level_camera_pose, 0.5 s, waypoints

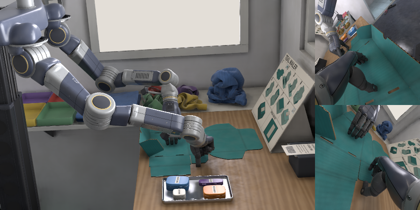R 107 810 1593, 13 98 12, 21 -14 97, 23, tips 17 20 107, 17 73 108, 6 44 74, -10 40 66, -21 39 60. L -3 794 1789, 2 100 -1, 1 1 100, 87, tips 15 5 124, 21 -97 125, 4 -97 124, -12 -99 122, -28 -98 106. Base. Camera 810, -2 34 94, 100 6 0
R527703648513598512521486597023t500500500i500500500m500500500r500500500l500500500 L499699697502600499501501600087t500500500i500500500m500500500r500500500l500500500 B500500500

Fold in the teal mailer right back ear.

R527702650514598515521482596011t501503500 L499702698500600499502501600086t500497501m500500501l500499500
